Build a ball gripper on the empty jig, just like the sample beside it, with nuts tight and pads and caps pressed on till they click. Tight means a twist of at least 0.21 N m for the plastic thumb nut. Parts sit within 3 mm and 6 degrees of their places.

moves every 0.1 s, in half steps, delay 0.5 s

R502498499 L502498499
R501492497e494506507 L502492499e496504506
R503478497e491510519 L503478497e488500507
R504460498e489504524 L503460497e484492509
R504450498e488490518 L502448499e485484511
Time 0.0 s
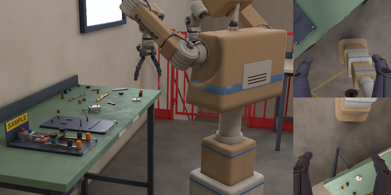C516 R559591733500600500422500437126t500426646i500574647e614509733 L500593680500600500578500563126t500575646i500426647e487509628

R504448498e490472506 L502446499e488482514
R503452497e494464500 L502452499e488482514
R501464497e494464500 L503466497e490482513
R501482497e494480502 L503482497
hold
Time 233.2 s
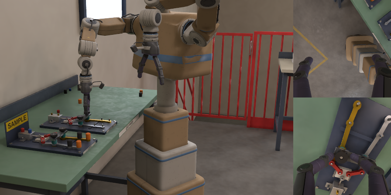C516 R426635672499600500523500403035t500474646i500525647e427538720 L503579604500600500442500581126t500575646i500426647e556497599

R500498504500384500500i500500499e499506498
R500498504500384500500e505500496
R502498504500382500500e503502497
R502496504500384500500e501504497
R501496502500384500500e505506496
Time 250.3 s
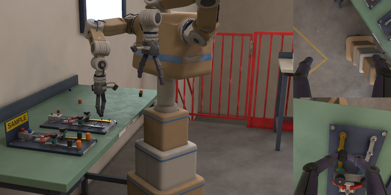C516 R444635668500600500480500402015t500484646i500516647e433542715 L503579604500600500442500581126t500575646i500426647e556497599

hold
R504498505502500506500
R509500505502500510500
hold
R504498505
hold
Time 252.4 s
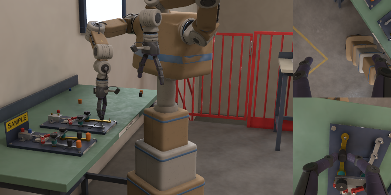C516 R444640669496600501480500402015t500484646i500516647e434544714 L503579604500600500442500581126t500575646i500426647e556497599

R502506504t500521489i500469484
R500510506t500526486i500462478
R500510504
R500510504t500524487
R500512504
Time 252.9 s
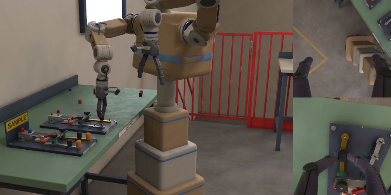C516 R444640669496600501480500402015t500485646i500516646e434545714 L503579604500600500442500581126t500575646i500426647e556497599

hold
R500510506
R500512506
hold
hold
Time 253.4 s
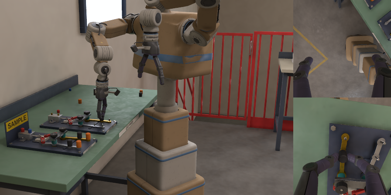C516 R444641669496600501480500402013t500487645i500516646e434545714 L503579604500600500442500581126t500575646i500426647e555497599

R500500504t500517492i500472487
Rt500505498i500491497
R500500504t500499500i500501500
R500498506t500497500i500503500
R500496506t500495500i500505500
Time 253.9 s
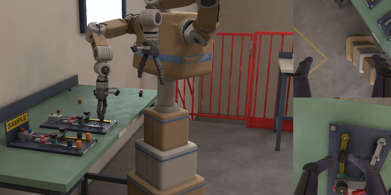C516 R444641669495600501480500402013t500487644i500516646e434546714 L503579604500600500442500581126t500575646i500426647e555497599

R500492504t500491500i500508500
R502484504t500492501i500508500
R502474504i500504500
R498466512
R492464523
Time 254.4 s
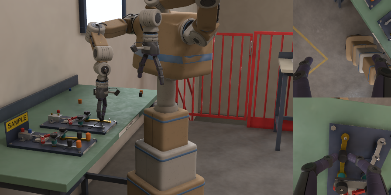C516 R444641669496600501480500402020t500483645i500519646e434545714 L502579604500600500442500581126t500575646i500426647e555497599

R480474550e461470531
R467488577501502497500e444472552
R456496603e434478575
R449498617500502496500
R446498625
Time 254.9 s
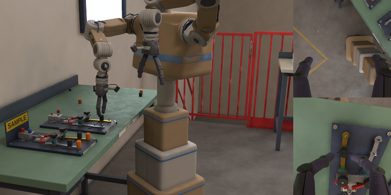C516 R444636670495600501480500402034t500475646i500526646e433543715 L503579604500600500442500581126t500575646i500426647e556497599

R445498627500500496500
R446498625
R447498622501502497500
R447498626501502497500
R447496626
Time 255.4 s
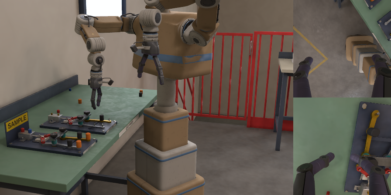C516 R434634693497600501478500402034t500475646i500526646e418537731 L502579604500600500442500581126t500575646i500426647e556497599

R447498626
R447498622502502499500
R447498622
R447496622e535500615
R446496625e542498606
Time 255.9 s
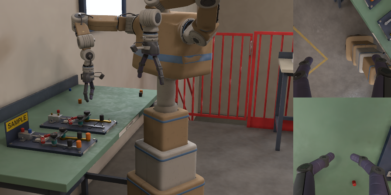C516 R420633724500600500478500402034t500475646i500526646e407536764 L502579604500600500442500581126t500575646i500426647e556497599

R448496624
R449500621
R449504621503502501500
R447508622
R447512622
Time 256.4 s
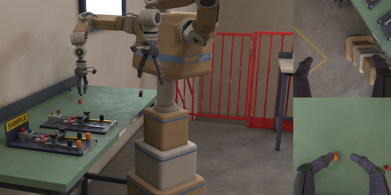C516 R404633759500600500477500403034t500475646i500526646e414536804 L502579605500600500442500581126t500575646i500426647e556497599

R447514622
R447514622501502502500
R446514620
R446514620
R451514611506500508500
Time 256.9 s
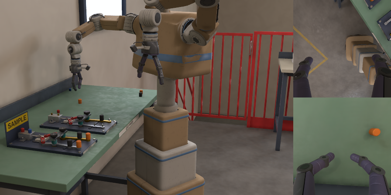C516 R391635790501600500476500403034t500475646i500526646e426540821 L502579605500600500442500581126t500575646i500426647e556497599

R457512598507500517500
R469508571506500515500
R480504545504500509500
R488502518
hold
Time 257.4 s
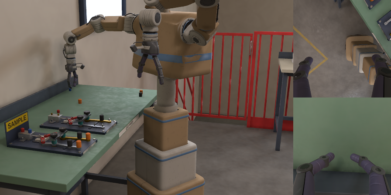C516 R377640821500600500475500403034t500475646i500526646e425542820 L502579605500600500442500581126t500575646i500426647e556497599

hold
hold
hold
hold
hold
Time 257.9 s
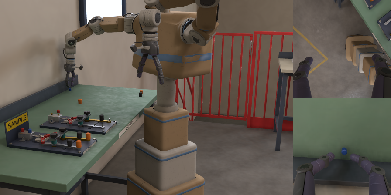C516 R372642832493600503475501403034t500475646i500526646e424544819 L502579605500600500442500581126t500575646i500426647e556497599

R505496496
R506494493
R505494496
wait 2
R502510499t500504500i500496500e499518498 Le498508505
R501522497
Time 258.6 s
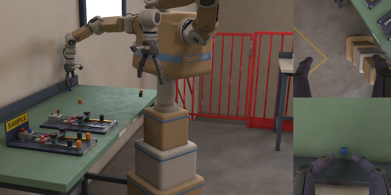C516 R372642832493600503475501403034t500475646i500526646e424544819 L502579605500600500442500581126t500575646i500426647e556497599

R502524499t500504500
R501512497t500504500i500496500
R504506498t500504500i500496500
Rt500504500
Rt500504500i500496500
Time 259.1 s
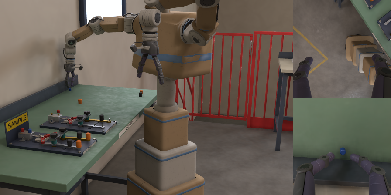C516 R372644831493600503475501403031t500477646i500524646e424547819 L502579605500600500442500581126t500575646i500426647e556498599

Rt500504500i500496500
Rt500504500
Rt500504500i500496500
Rt500502500i500496500
Rt500502499i500496499
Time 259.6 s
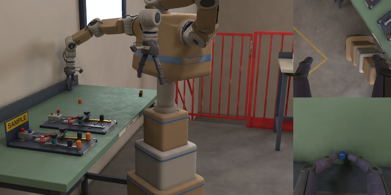C516 R372647831493600503475501403019t500483646i500519646e424548818 L502579605500600500442500581126t500575646i500426647e556498599

R504494500t500503498i500494497
R508478499
R516456496t500505498i500494498
R537438489497500493500
R556436483494500485500
R556454483t500505499
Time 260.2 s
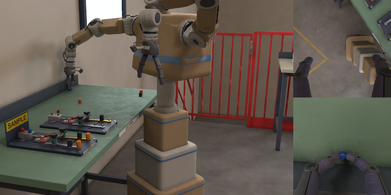C516 R372647831493600503475501403012t500487646i500515647e424547818 L502579605500600500442500581126t500575646i500426647e556498599

R547478487500500494500
R527492493
R512496497
hold
R504496498499500498500
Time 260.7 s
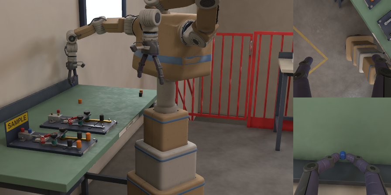C516 R379636829498600500475500403011t500487645i500515646e431544826 L502579605500600500442500581126t500575646i500426647e556498599

hold
hold
hold
hold
B502502499
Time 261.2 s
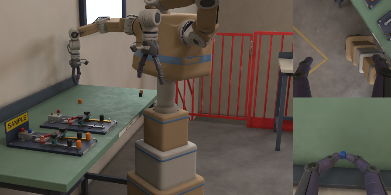C516 R384634828499600501475501403011t500488646i500515646e434544828 L502579605500600500442500581126t500575646i500426647e556498599

B506509494
B513519488
B521529482
B528538476
B533546471
B537551468
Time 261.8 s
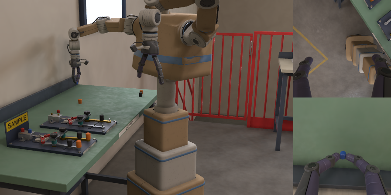C516 R384635827500600500474500403011t500488646i500515646e434544827 L501579604500600500442500582126t500575646i500426647e555498598

B541554465
B542555464
B540554465
B539553466
R504496500 B535547470
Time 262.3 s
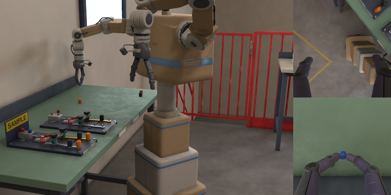C516 R393634816500600500467501406011t500488646i500515646e441544815 L493579584500600500448500586126t500575646i500426647e547498578

B531542474
B525534479
B517524485
B510514491
hold
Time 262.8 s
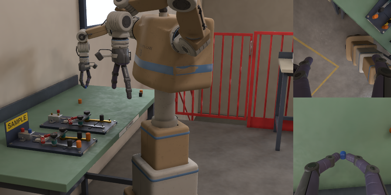C516 R405634796500600501455501411011t500488646i500515646e453544786 L474579553500600500460500592126t500575646i500426647e525498537

hold
hold
hold
hold
hold
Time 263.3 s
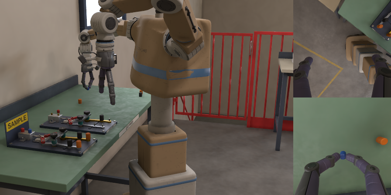C516 R409634788500600501451501413011t500488646i500515646e457544776 L466579542500600500464500593126t500575646i500426647e516498523

hold
hold
R500484485500498500500
R497476462500496500500
R491480428500492500500
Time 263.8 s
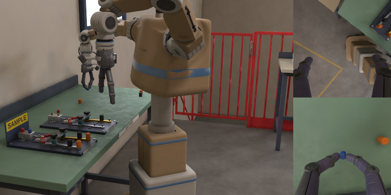C516 R409634788500600500451501413011t500488646i500515646e456544776 L466579542500600500464500593126t500575646i500426647e516498523

R487490397500490500500
R484494379500488500500
R482496369498486501500
R481496361498486501500
R482498360497486499500
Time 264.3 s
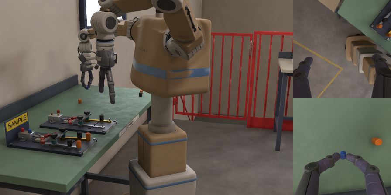C516 R408632781500600501454501411011t500488646i500515646e457544776 L466579542500600500464500593126t500575646i500426647e516498524

R480496359497484499500
R481496361497484499500e422486437
R481496362498486501500e422486427
R481496362498486501500e423488415
R481498362498486501500
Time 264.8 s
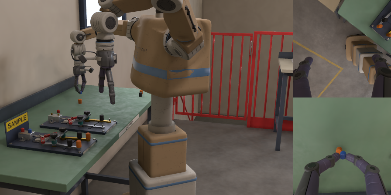C516 R402631748500600501464501407011t500488646i500515646e446542770 L466579542500600500464500593126t500575646i500426647e516498524

R481496361498486501500
R482496364498486501500
R481496362498486501500
R485498372500486500500e460494378
R486496384500488500500e472486382
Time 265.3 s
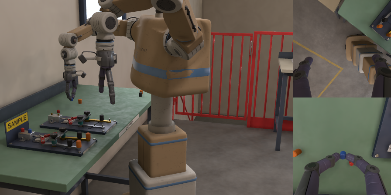C516 R397631716500600501475501403011t500488646i500515646e430540756 L466579542500600500464500593126t500575646i500426647e516498524

R488496414498490501500e484486411
R493496447498494501500e494500444
R497496477e497502473
hold
hold
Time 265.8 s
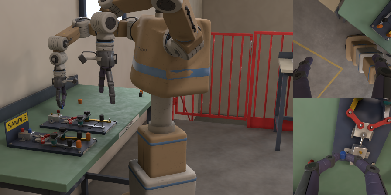C516 R392631680500600501488501401011t500488646i500515646e415538722 L466579542500600500464500593126t500575646i500426647e516497524

hold
hold
hold
R503498503
R502500506
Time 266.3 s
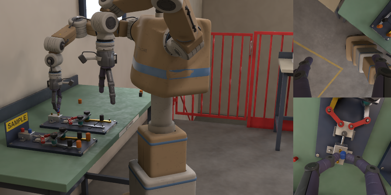C516 R390631672500600500491500400011t500488646i500515646e414538715 L466579542500600500464500593126t500575646i500426647e516497523

hold
hold
hold
R506502504506500508500
R509506505511500515500
R509506505
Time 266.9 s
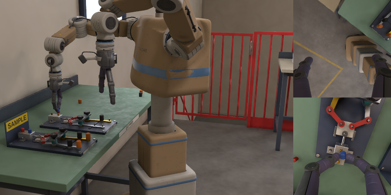C516 R390631673500600500491500400011t500488646i500515646e414538715 L466579542500600500464500593126t500575646i500426647e516497523

R503502503502500506500
R501498502
hold
hold
R503500501
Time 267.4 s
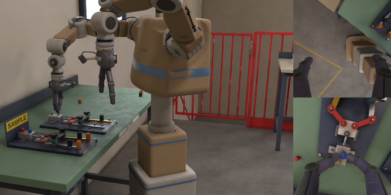C516 R391633674494600505491504401011t500488646i500515646e414538714 L466579542500600500464500593126t500575646i500426647e516497523

R501502502
R501506502
R503508501
R503510501
R503510503
R503508503
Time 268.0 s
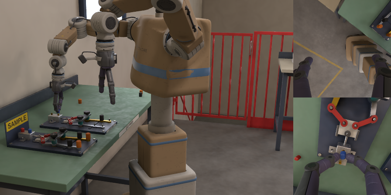C516 R391633674493600505491504401011t500488646i500515646e414539714 L466579542500600500464500593126t500575646i500426647e516497523

hold
hold
R501500502t500506498i500492498
R501504502t500514494i500481492
R501508502t500523488i500468483
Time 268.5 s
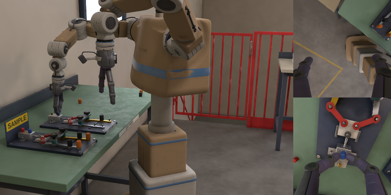C516 R391636674493600505491504401011t500488646i500515646e414541714 L466579542500600500464500593126t500575646i500426647e516497523

R501508502t500527484i500461476
R501510502
R501510502
R501510502t500525485
hold
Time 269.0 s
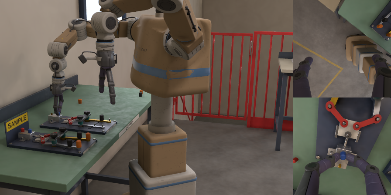C516 R391637674493600505491504400009t500489646i500514646e414541714 L466579542500600500464500593126t500575646i500426647e516497523

R500512504
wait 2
R501500502t500522488i500467481
R501502502t500509496i500485494
R499502503t500499500i500500501
R502498504t500498500i500502500
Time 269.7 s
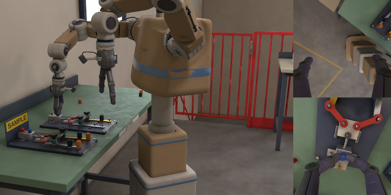C516 R391638674492600505491504400007t500490645i500514645e414542714 L466579542500600500464500593126t500575646i500426647e516497524

R502496504t500496500i500504500
R501494502t500488500i500510500
R501486502t500486500i500512500
R502476504t500491501i500508501
R500470515499500498500i500502501
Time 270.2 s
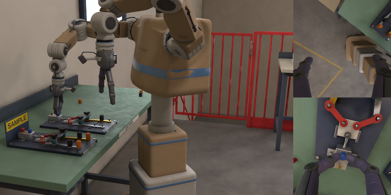C516 R391637674493600505491504400012t500487645i500516646e414541714 L466579542500600500464500593126t500575646i500426647e516497524

R494474533498500494500
R486488564495500489500
R477504594493500488500
R471520616494500492500
R468530626
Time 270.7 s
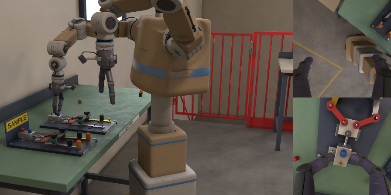C516 R390634675493600505491504400036t500474646i500527646e414539715 L466579542500600500464500593126t500575646i500426647e516497523

R470536621e517516551
R475538610500500500500e511518537
R482530581e511514521
R490518550
R497508523
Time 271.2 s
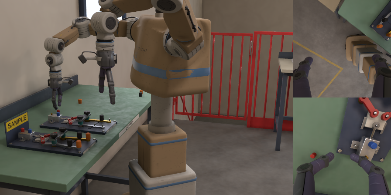C516 R384636698500600500491500400034t500475646i500525647e417541732 L466579542500600500464500593126t500575646i500426647e516497523

hold
R502496499
hold
Rt500505500i500494500
R504502498
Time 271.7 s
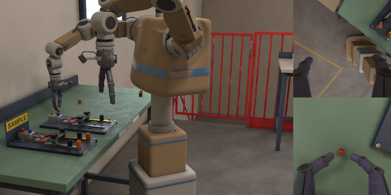C516 R379643716501600500491500400034t500475646i500525647e419544738 L466579542500600500464500593126t500575646i500426647e516497523

R506508498t500505500i500494500
R506514498t500505500i500494500
R504516498t500505500i500494500
R504510498t500505500i500494500
Rt500505500i500494500
Rt500505500i500494500
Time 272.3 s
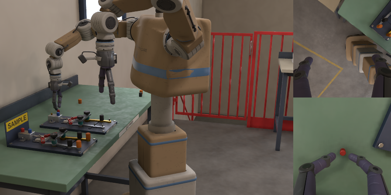C516 R379644716501600500491500400024t500479646i500520647e419544738 L466579542500600500464500593126t500575646i500426647e516497523

Rt500501499i500497498
Rt500504498i500492496
hold
Rt500506498i500493498
hold
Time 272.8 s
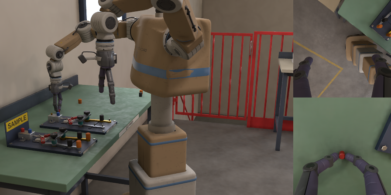C516 R380647716500600500491500400012t500485647i500514648e419546738 L466579542500600500464500593126t500575646i500426647e516497523

hold
hold
hold
R504496498
hold
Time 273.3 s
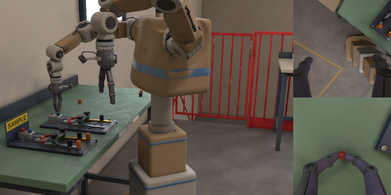C516 R380647716500600500491500400011t500485646i500513647e419546738 L466579542500600500464500593126t500575646i500426647e516497523

R502496499
hold
hold
R504476494
R504452483
R506430456
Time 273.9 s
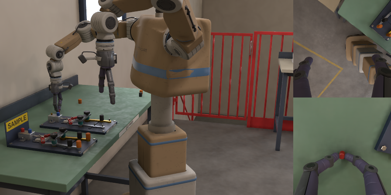C516 R380647716500600500491500400011t500486646i500513647e419546737 L466579542500600500464500593126t500575646i500426647e516497523

R507424428
R508440395
R510468374500502500500e476486412
R511490372
R510496383
